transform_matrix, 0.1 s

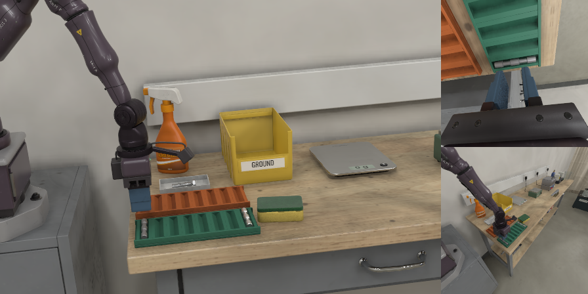R 335 -160 76, 0 0 -100, 0 -100 0, 24. Camera 397 -1307 547, 9 95 -31, 99 -11 -7
matrix: 1.000 0.003 0.000 0.335 0.003 -1.000 0.003 -0.160 0.000 -0.003 -1.000 0.076; gripper: 0.024

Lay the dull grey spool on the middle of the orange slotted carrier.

matrix: 1.000 0.002 0.000 0.335 0.002 -1.000 0.002 -0.160 0.000 -0.002 -1.000 0.074; gripper: 0.064
